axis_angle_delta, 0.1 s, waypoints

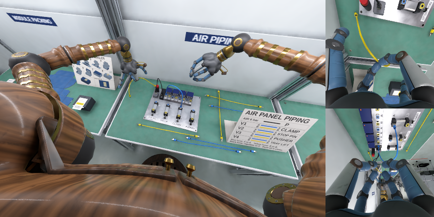R 705 -40 341, -3 58 -81, -69 58 44, 27, tips 0 -23 178, 23 0 179, 0 23 179, -23 0 179. L 674 408 218, 1 1 -100, -58 -82 -1, 0, tips 0 9 165, 116 0 176, 0 -8 164, -130 0 171. Base. Camera 103 18 870, 49 13 -86, 25 -97 0

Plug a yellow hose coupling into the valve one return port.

right position: 0.0 -0.1 0.0; rotation: -0.56 0.36 -0.75 0.6; gripper: 2.6; thumb: 0.0 0.1 0.0; index: -0.1 0.1 0.0; middle: 0.0 -0.1 0.0; ring: 0.1 0.0 0.0
left position: 0.0 0.0 4.6; rotation: -0.29 0.96 -0.05 0.4; thumb: 0.0 -2.0 -1.8; index: 0.0 0.0 0.0; middle: 0.0 2.8 -2.8; ring: 0.0 0.0 0.0
